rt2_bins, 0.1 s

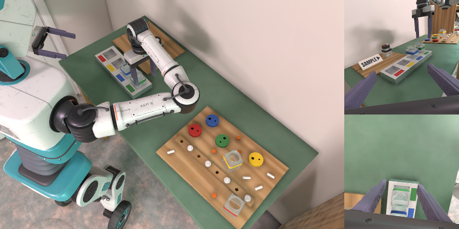R 424 -217 122, 0 0 -100, -89 45 0, 78. L 444 202 118, 33 -92 -21, -94 -33 0, 128. Base. Camera -199 -640 996, 48 23 -84, 43 -90 0

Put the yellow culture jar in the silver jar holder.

0 122 112 128 128 127 125 99 128 128 128 128 128 128 0 128 128 128
